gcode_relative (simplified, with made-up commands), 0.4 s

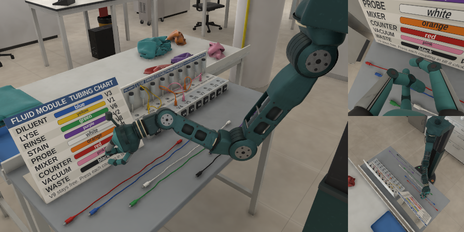R 506 406 991, 54 37 -75, -5 -88 -47, 27, tips 0 30 107, 15 9 152, -15 9 152. Base. Camera -168 782 1625, 59 -60 -54, -72 -69 0

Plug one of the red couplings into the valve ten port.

G91 G1 X-13.3 Y39.8 Z-13.2 A4.5 B5.7 C0.2 S26.5
